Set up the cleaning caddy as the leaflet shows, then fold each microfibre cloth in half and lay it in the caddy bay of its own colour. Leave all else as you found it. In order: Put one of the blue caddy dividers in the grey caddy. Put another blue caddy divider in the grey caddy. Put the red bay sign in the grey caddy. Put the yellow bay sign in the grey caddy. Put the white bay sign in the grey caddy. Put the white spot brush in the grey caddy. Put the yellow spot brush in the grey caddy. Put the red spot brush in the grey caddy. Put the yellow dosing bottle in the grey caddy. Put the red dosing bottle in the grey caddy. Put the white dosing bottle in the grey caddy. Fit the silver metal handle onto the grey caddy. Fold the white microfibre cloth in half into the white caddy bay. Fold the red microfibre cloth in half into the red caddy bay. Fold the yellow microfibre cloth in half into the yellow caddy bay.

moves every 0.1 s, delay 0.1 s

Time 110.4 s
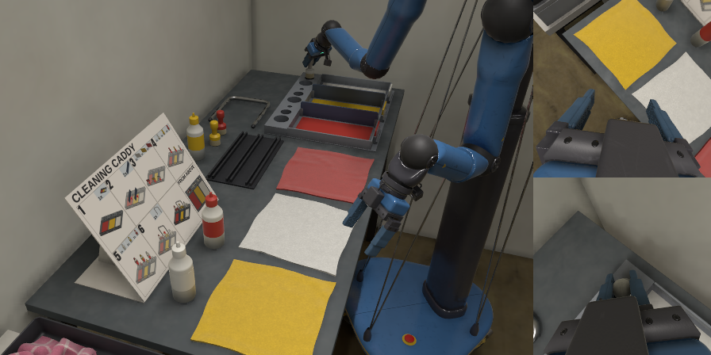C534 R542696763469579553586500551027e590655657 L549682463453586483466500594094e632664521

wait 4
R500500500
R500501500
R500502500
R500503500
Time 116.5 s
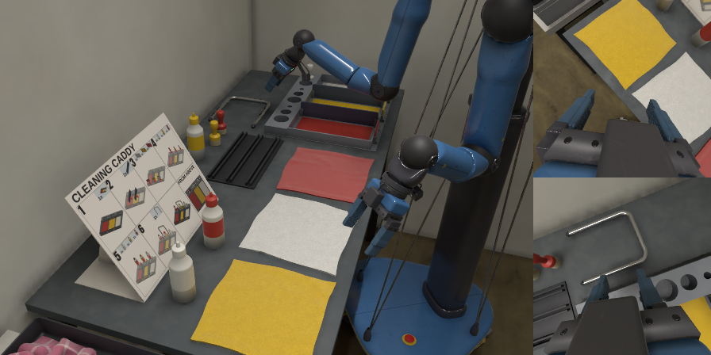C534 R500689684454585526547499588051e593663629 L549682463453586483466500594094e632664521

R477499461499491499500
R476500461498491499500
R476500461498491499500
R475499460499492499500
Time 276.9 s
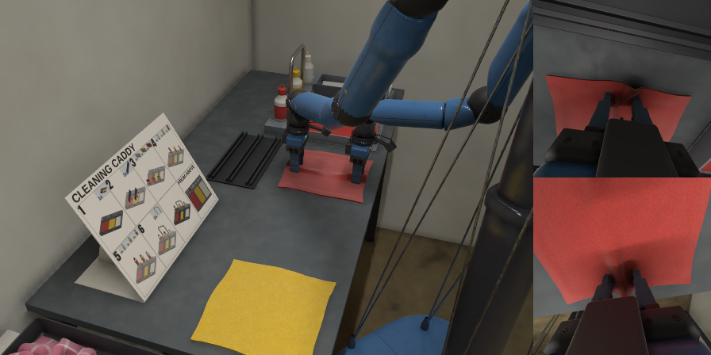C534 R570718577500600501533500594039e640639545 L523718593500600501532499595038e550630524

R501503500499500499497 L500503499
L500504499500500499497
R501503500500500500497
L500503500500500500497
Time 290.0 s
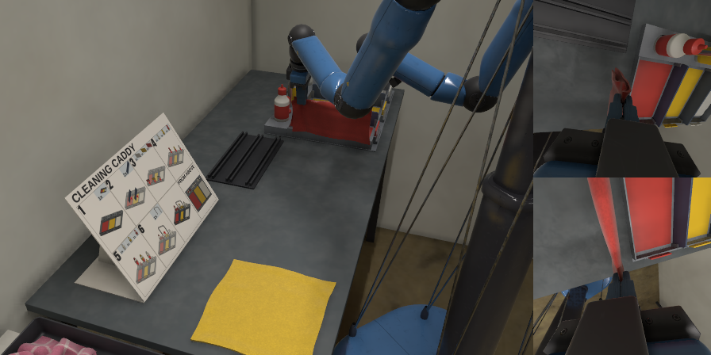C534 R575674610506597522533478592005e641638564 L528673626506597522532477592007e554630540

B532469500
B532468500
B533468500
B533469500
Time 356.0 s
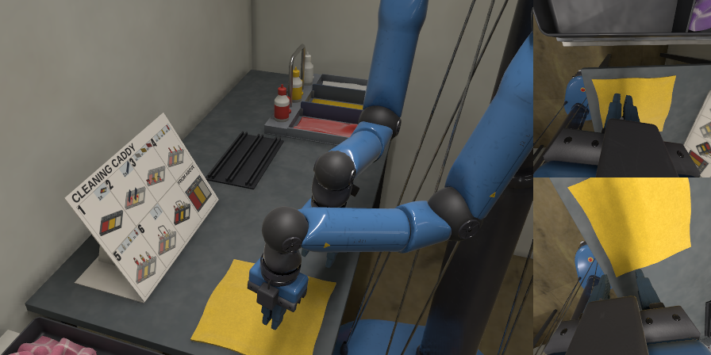C534 R526685452493600505414491550047e566639519 L501686409492600504414491550008e582636428

hold
hold
R500500500500500500513 L500500500500500500540
R497503502500499500500 L499503502500499500540
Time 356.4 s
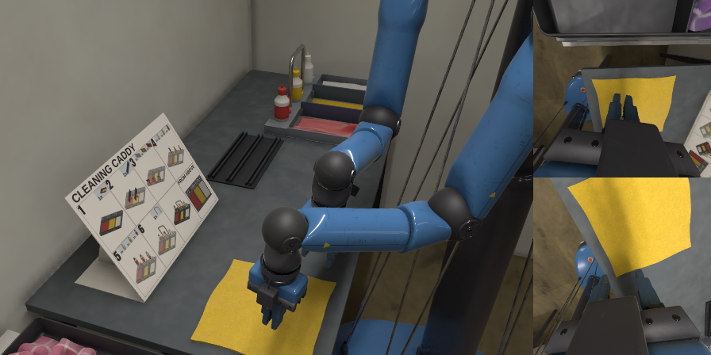C534 R526685452493600505414491550047e566639519 L501686409492600504414491550008e582636428

R494507505500498499500 L497507504500498499540
R491512509499497499500 L495511506499497498540
R488515511499497499500 L493514508499496498540
R487516513499496498500 L493516510499496499539
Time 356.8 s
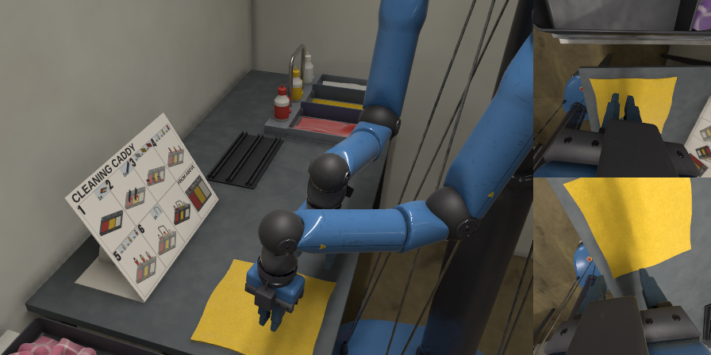C534 R523689455494600504412492547060e566639522 L500690411494600503412493547028e580635429

R486516513499495498500 L493517510499496499500
R486517513499496499500 L493517509500495498500
R486517513499496499500 L492517509500495498500
R486517512499496498500 L492517509499495498500
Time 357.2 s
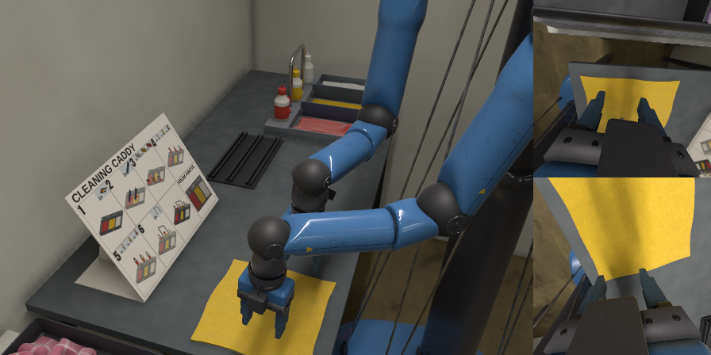C534 R518696460496600502409495542060e566639524 L497696415496600502409496541060e577634430

R485517512499496498500 L493517510499495498500
R485516512499496499500 L493517510499496499500
R486517513500496499500 L492518508499496499500
R489519511500496499500 L493519507500497499500
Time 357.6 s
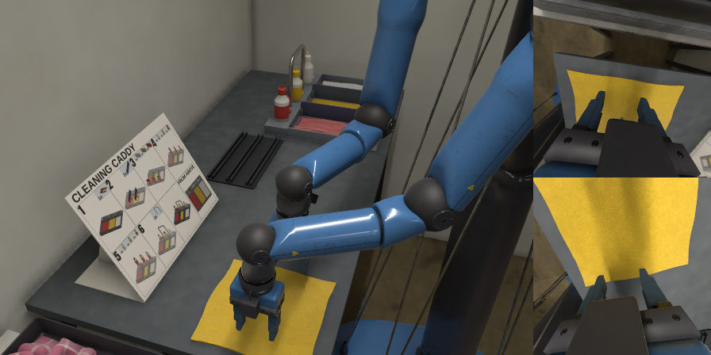C534 R511703465499600501407499536060e564639525 L493704419499600501406499535060e572632431

R491520508499497499500 L494519506500498499500
R493520505 L496518504
R496519503 L498515503
R498514503 L500511502
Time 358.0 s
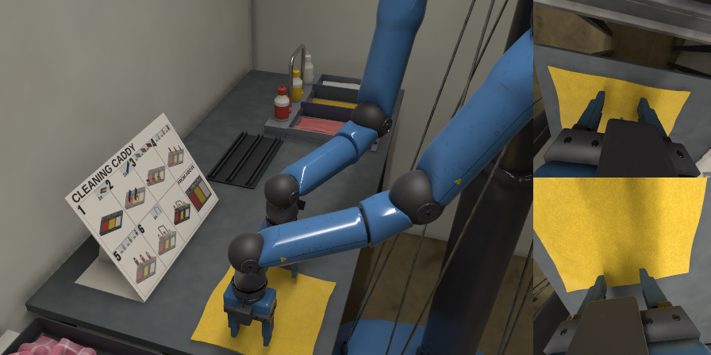C534 R506713469501600500405501532060e562639524 L491714422501600500405501532060e564628431

R499508502 L501507501
R500504501 L500503501
hold
L500500500
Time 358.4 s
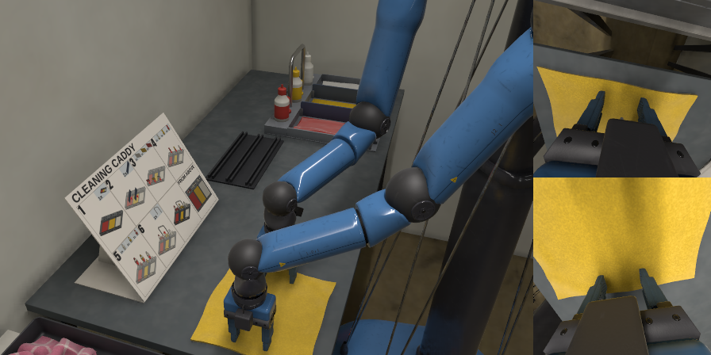C534 R506717470500600500405500532060e561639524 L490717422501600500405501532060e563627431

hold
hold
R501501500 L500501500
R501502500 L500502500
R500502500 L500502500
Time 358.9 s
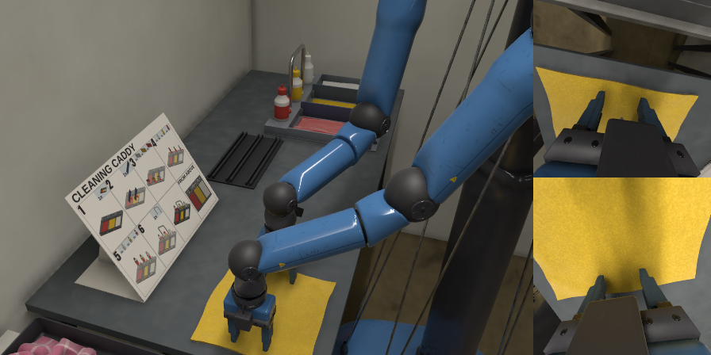C534 R506717470500600500405500532060e561639524 L490717422501600500405501532060e563627431

R500503500 L500503500
R500503500 L500503500
hold
L500503500
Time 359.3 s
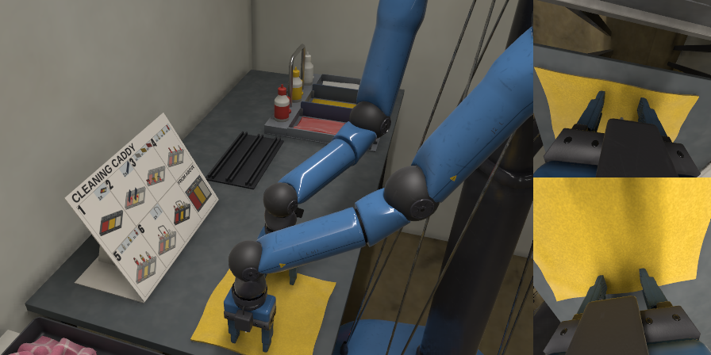C534 R506718470500600500405500532060e561639524 L490718422500600500405500532060e563627431

R500503500
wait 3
R500503500500500500497 L500503500500500500497
hold
hold
R500502500500500500497
hold
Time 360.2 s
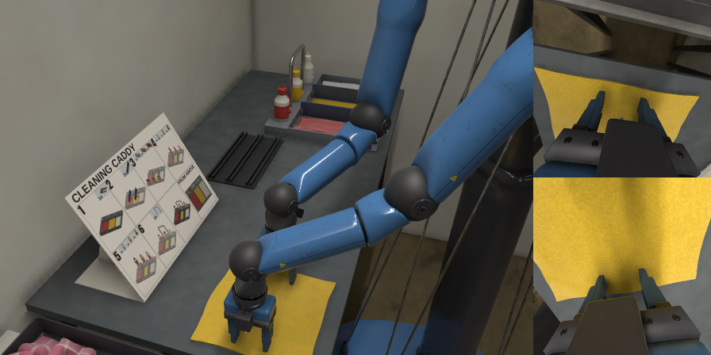C534 R506718470500600500405500532056e561639524 L490718422500600500405500532058e563627431

R500503500500500500497 L501503500500500500497
hold
R500503500501500500497 L501503500500500499497
hold
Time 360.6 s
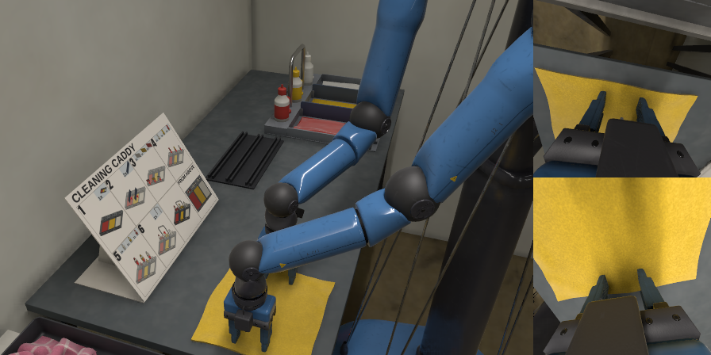C534 R506718470500600500405499532052e561639524 L490718422500600500405500532054e563627431

R500503501500500500497 L501503500500500500497
hold
R499503501500500500497 L501504500500500499497
hold
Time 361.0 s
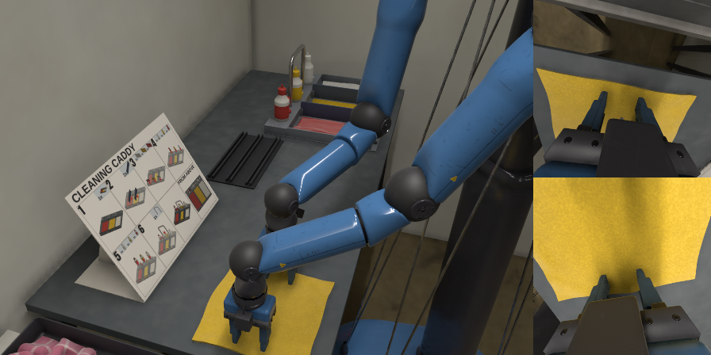C534 R506718470500600500405499532048e561639524 L490718422500600500405500532050e563627431

R499502501500500500497 L501503500500500500497
hold
R500503500500500499497 L501503500500500499497
hold
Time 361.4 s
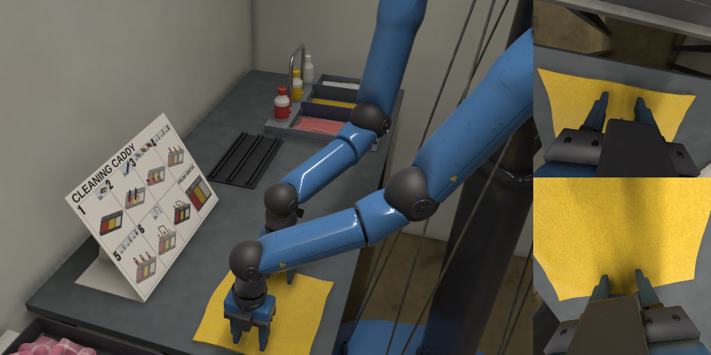C534 R506718470500600500405500532044e561639524 L490718422500600500405500532046e563627431

R500503501501500500497 L501504500500500500497
hold
R500503500500500500497 L502503499501500499497
hold
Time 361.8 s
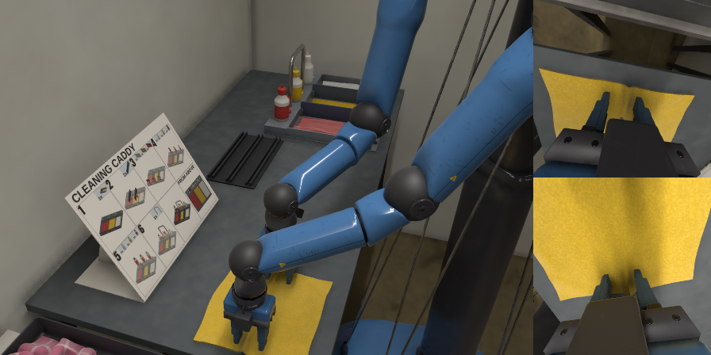C534 R506718470500600500405500532040e561639524 L490718422500600500405500532042e563627431

R500503501500500500497 L501503500500500500497
hold
R500503501500500500497 L501504500500500499497
hold
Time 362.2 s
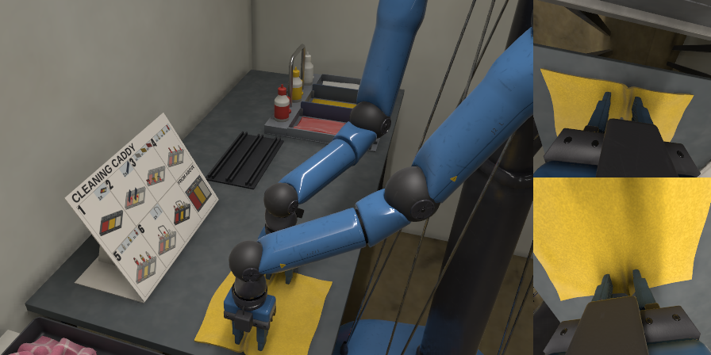C534 R506718470500600500405500532037e561639524 L490718422500600500405500532038e563627431

R500503501501500499497 L501503500500500500497
hold
R500503500500500500497 L501503500500500500497
hold
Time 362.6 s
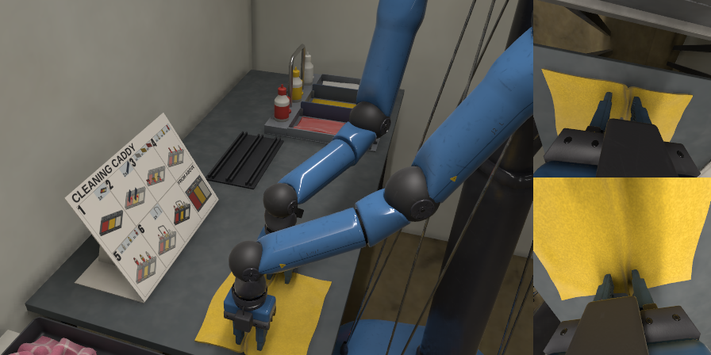C534 R506718470500600500405500532033e561639524 L490718422500600500405500532034e563627431

R500503501500500500497 L501504500500500499497
hold
R500503501500500500497 L501503500500500500497
hold
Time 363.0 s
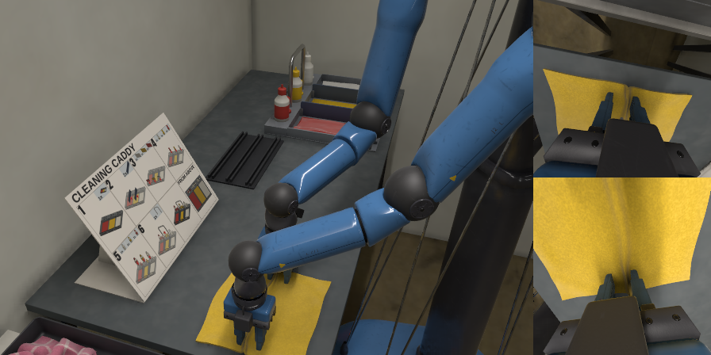C534 R506718470500600500405500532029e561639524 L490718422500600500405500532030e563627431

R500503501501500500497 L501503500500500499497
hold
R500503500500500499497 L501504500500500500497
hold
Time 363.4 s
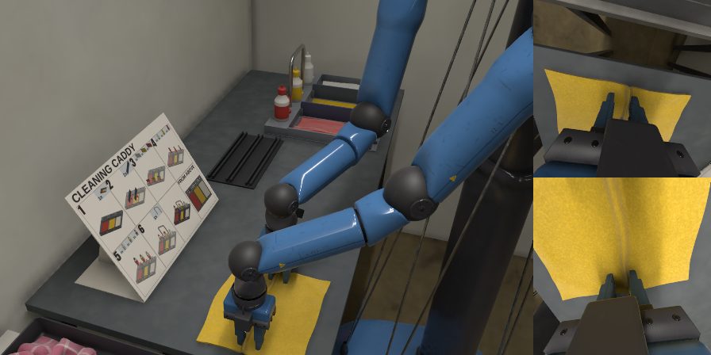C534 R506718470500600500405499532025e561639524 L490718422500600500405500532027e562627431

R500503501500500500497 L501503500500500499497
hold
R500503501500500500497 L501503500500500500497
hold
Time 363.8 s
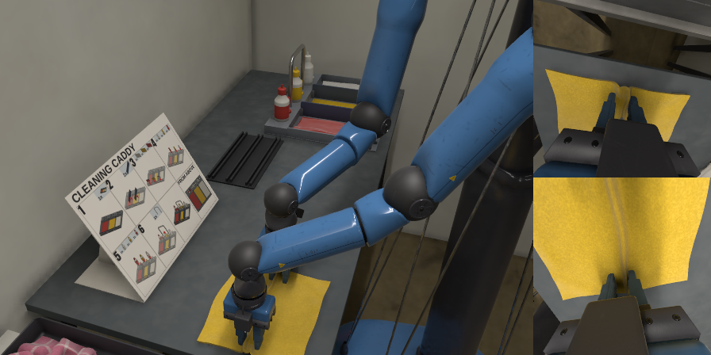C534 R506718470500600500405500532022e561639524 L490718422500600500405500532023e563627431

R500503501501500500497 L502504499500500499497
hold
R500503500500500499497 L501503500500500500497
hold
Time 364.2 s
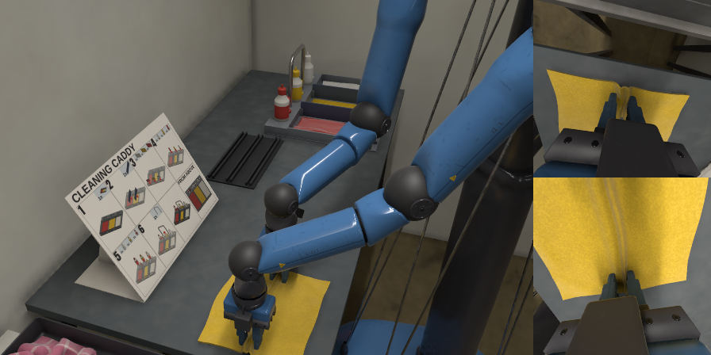C534 R506718470500600500405500532019e561639524 L490718422500600500405500532020e563627431

R500503501500500500497 L501504500500500499497
hold
R500503500500500500497 L501503500
hold
L501503500500500500497
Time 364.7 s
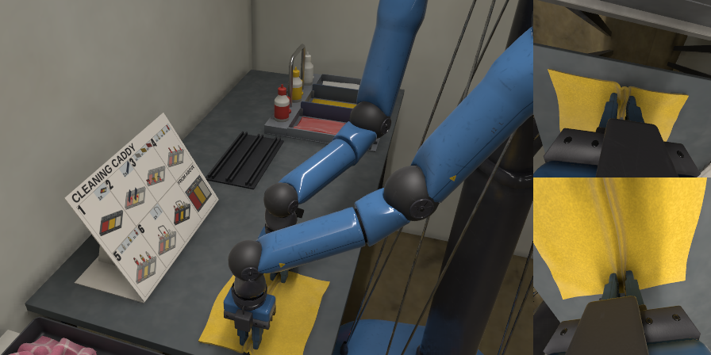C534 R506718470500600500405500532016e561639524 L490718422500600500405500531018e563627431

hold
L501504499501500500497
hold
hold
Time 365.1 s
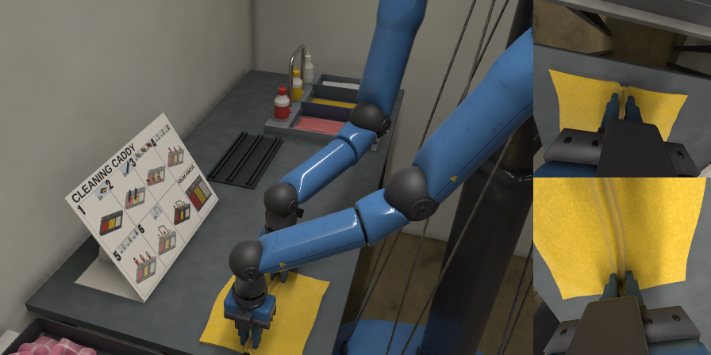C534 R506718470500600500405500532016e561639524 L490718422500600500405500531015e563627431

L501503500500500499497
R500504501
L500504500500501500497
hold
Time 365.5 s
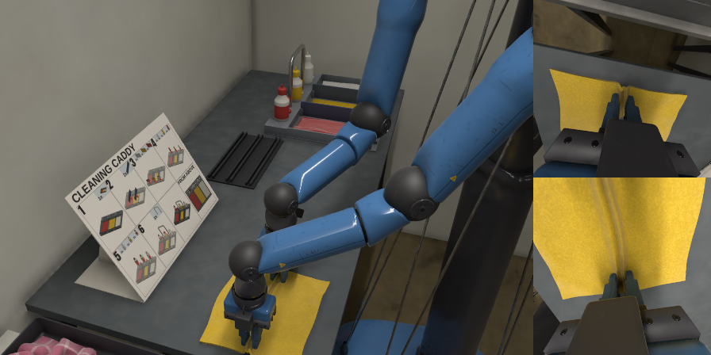C534 R506718470500600500405500532016e561639524 L490718422500600500405500531013e563627431

L500503500500500500500
hold
hold
R500503500501500499492 L500503499500500500494
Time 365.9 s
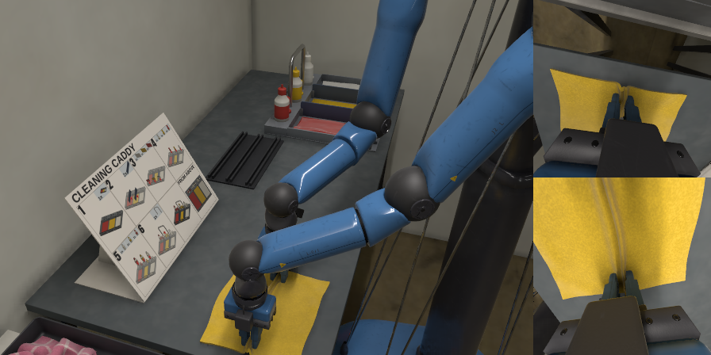C534 R506718470500600500405500532016e561639524 L490718422500600500405500531012e563627431

R500503500501500500492 L500503499500500500494
R500503500500500500492
hold
R500503501500501499495 L500503500
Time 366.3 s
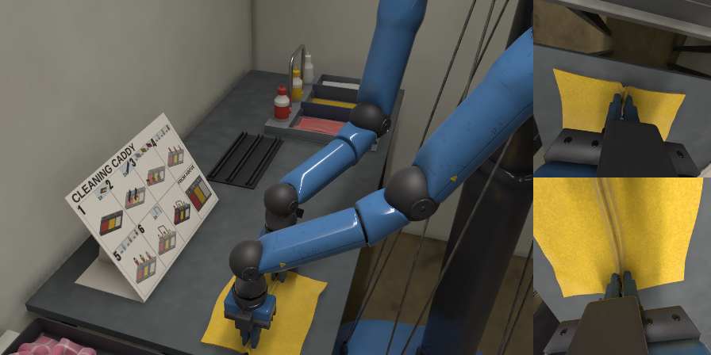C534 R506718470500600500405499532010e561639524 L490718422500600500405500531008e563627431

R500503501500501500495
R501503500500500500495
R501503500
hold
hold
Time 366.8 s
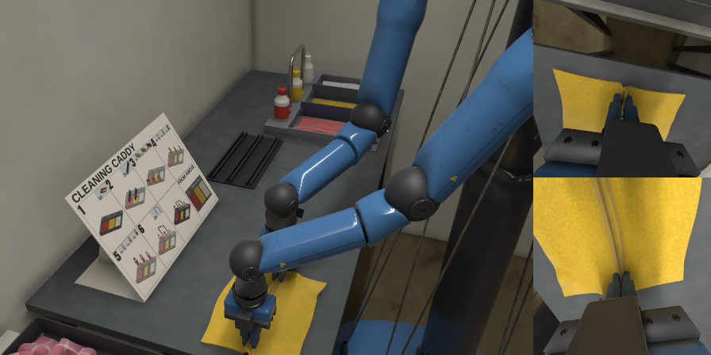C534 R506718470499600500405499532006e561639524 L490718422500600500405500531008e563627431

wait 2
R501498500 L500498500
R501493500 L501493500
R500487501 L501487499
R500481501 L501482499
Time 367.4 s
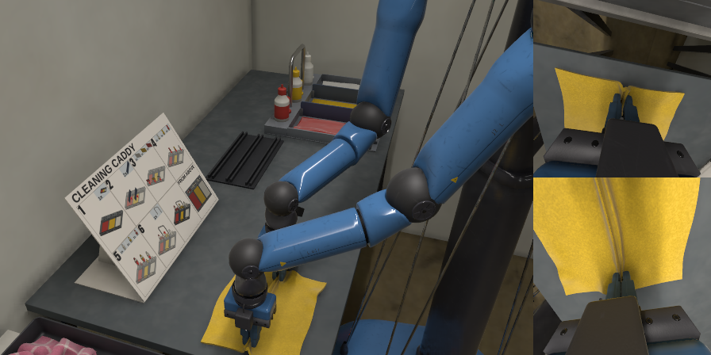C534 R506716470500600500405500532006e562639524 L490716423500600500405500531008e564628431

R501479500 L501478500
R501478500 L500477500
R500478500 L499478500
R499478501 L498478500
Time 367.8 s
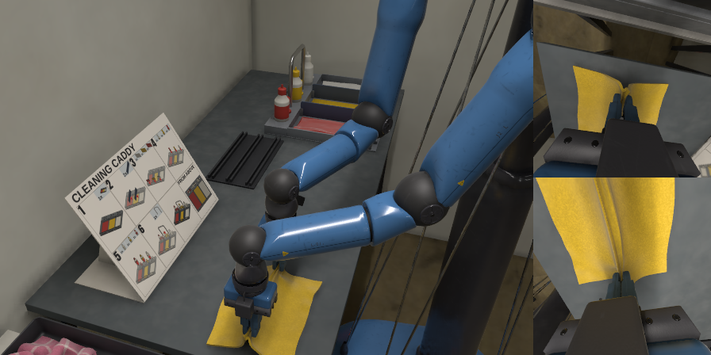C534 R506707470499600500405500532006e563639526 L491707422500600500405500531008e568630431

R499478501 L499478500
R499478501 L501478500
R500478500 L501478500
R501478499 L501477499
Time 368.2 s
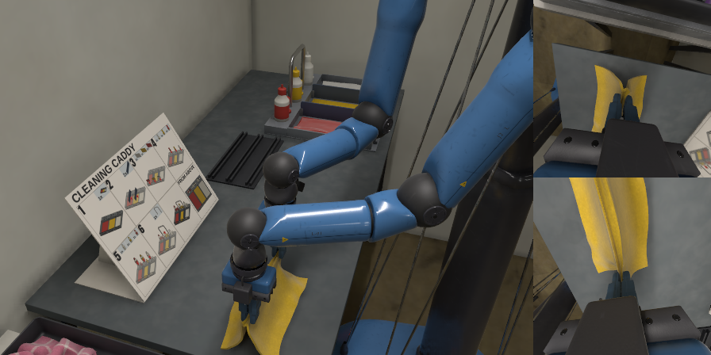C534 R506696470500600500405500532006e563639526 L491696423500600500405500531008e570631432

R501479498501501501500 L499478499501501501500
R502479498502502503500 L497479498502502503500
R502479496503504506500 L495479497502503506500
R502480494503505508500 L493480496502505508500
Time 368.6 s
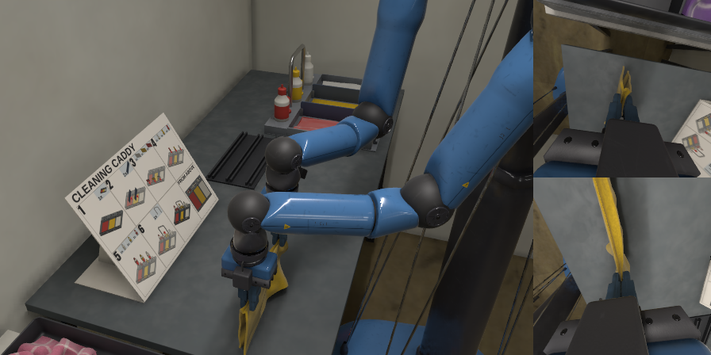C534 R506688469497600501406497533006e563639525 L490687422498600502406497533008e571631431

R502480494503505508500 L493480496503505508500
R503481494504505508500 L494481496504505508500
R502483494504504507500 L495483497503504507500
R501485494503503506500 L495485498502504507500
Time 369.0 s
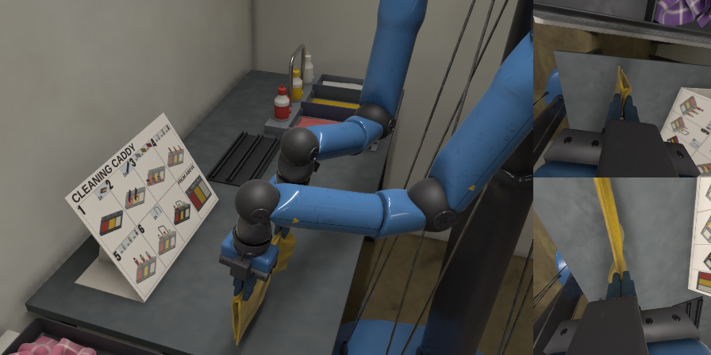C534 R507679466485599507410484540006e564639523 L487678421486599507409484539008e573633430

R501489496502503505500 L496489499502503505500
R500493498501502503500 L497493499501502503500
R500497499
L500499500500500501500
